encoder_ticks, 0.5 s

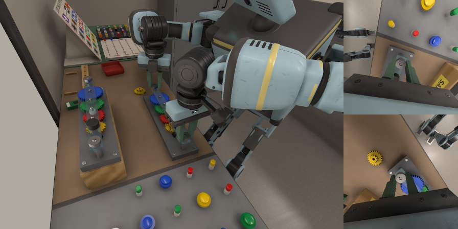R joints 122 48 -73 121 99 -104 -151, 430 -203 82, 0 0 -100, -72 70 0, 26. L joints 146 20 -107 94 -68 82 148, 512 65 82, 0 1 -100, 98 -19 0, 26. Torso joints 330. Base. Camera 771 291 458, -50 -56 -66, -77 63 5
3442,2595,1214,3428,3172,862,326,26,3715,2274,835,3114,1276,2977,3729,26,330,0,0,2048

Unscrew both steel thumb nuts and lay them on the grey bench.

3443,2593,1211,3427,3172,863,431,36,3703,2281,851,3118,1266,2984,3624,41,330,0,0,2048
